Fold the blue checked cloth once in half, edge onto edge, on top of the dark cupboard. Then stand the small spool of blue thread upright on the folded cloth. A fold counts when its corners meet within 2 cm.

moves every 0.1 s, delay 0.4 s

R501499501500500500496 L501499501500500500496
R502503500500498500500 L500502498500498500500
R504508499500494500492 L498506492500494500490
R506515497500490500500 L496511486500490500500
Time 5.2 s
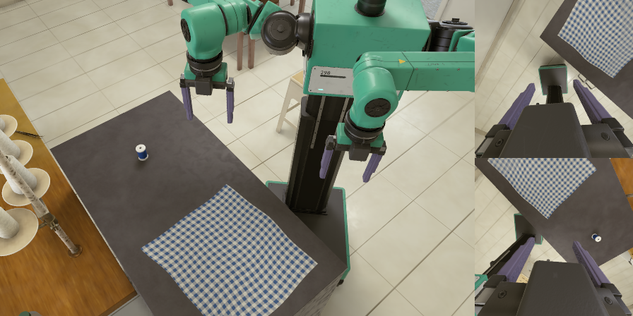C552 R484658401500600500401500512080e472613473 L557670369500600500401500512080e630609384

R507521495500487500493 L493516481500487500493
R508526493500485500500 L492519478499485500500
R509530493499484500493 L491521476499484501493
R510532494499483500500 L491523475499483501500
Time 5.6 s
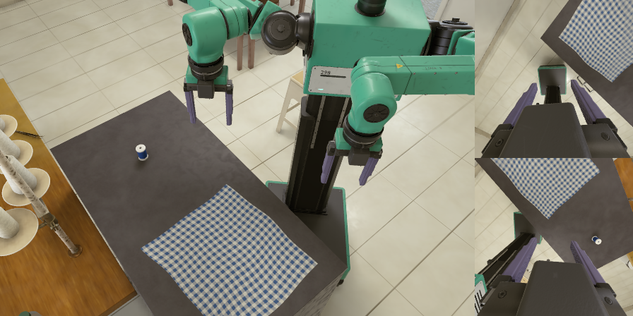C552 R485660401500600500400500506070e471613473 L556671366500600500400500506070e629610384

R510533494499483501500 L491524476499483500500
R509534494499483501500 L492524477499483500500
R508534494499483500500e496505487 L492525478499483501500
R505529496499486499500e504482489 L493521483499485501500
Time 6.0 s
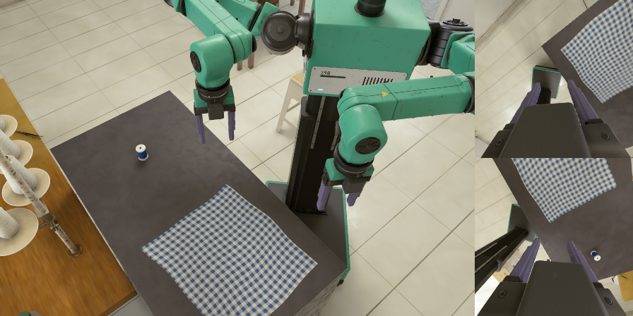C552 R488673397501600500402501482056e469616470 L552681355500600501402500482056e623614382

R504520497499490500500e514458486 L496515489499489501500
R505514498499491501500e512466484 L499511493499492501500
R506512499499492500500e506485486 L500511494499492500500
R504514499499492500500e502494488 L498512494499492500500
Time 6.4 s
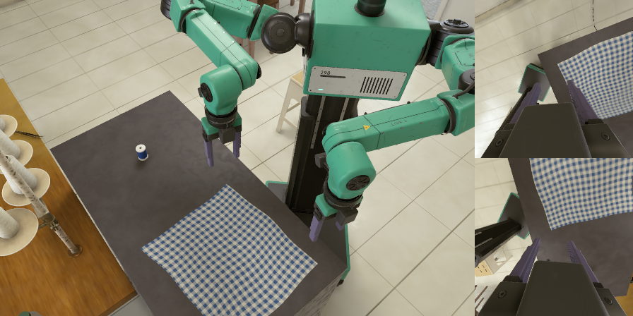C552 R491689394501600500409501458056e467619465 L548692345501600501409501458056e614621381

R502519499499490500500e499501487 L497515494500490501500
R502522498499488500500e496507488 L497518494500488501500
R502520499499490500500 L499518496499490500500
R502515500500494500500 L500514498499494500500
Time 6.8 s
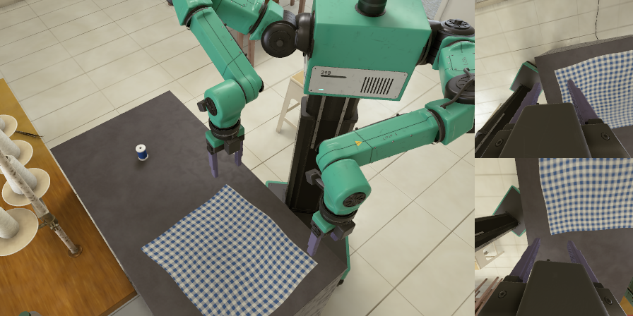C552 R493696393500600500416500446056e471606459 L547698341501600500416501446056e609625381

R502507501 L501507500
hold
hold
hold
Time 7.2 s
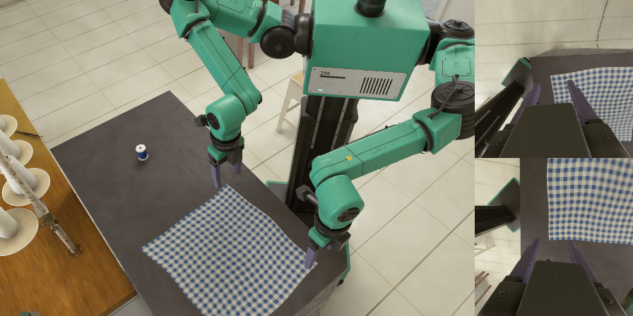C552 R493705392500600500425500434056e470608454 L545705339500600500425500434056e606630381

hold
hold
L502499502
R502498502 L503498503
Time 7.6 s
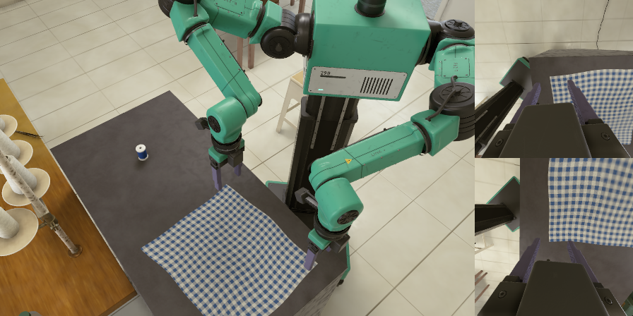C552 R494707392500600500426500433056e469610453 L545707339500600500426500433056e605631381

hold
L502499501500499500500
hold
R500499501500500500476 L501499501500500500476
R500503502 L500503502
